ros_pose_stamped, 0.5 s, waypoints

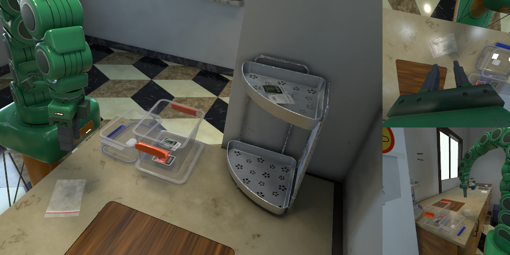R 406 -244 193, -9 -4 -99, -35 94 -1, 36. Camera 869 -685 669, -27 77 -58, 92 38 7
pose: {position: {x: 0.4064, y: -0.2443, z: 0.1927}, orientation: {x: 0.177, y: -0.983, z: 0.012, w: 0.049}}
gripper: {position: 0.0358}

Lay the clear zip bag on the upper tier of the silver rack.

pose: {position: {x: 0.3812, y: -0.2672, z: 0.0928}, orientation: {x: 0.238, y: -0.969, z: 0.020, w: 0.063}}
